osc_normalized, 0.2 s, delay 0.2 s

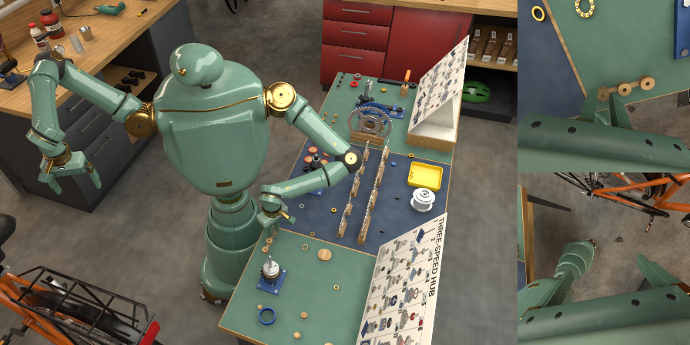R 306 -420 1269, 0 0 -100, 0 -100 0, 110. L 301 161 884, 0 0 -100, 51 -86 0, 22. Base. Camera 1167 89 2143, -68 3 -73, 13 99 -8

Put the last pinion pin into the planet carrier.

[0.000, 0.000, 0.000, 0.000, 0.000, 0.000, -1.00, 0.000, 0.000, 0.000, 0.000, 0.000, 0.000, 1.00, 0.000, 0.000, 0.000]
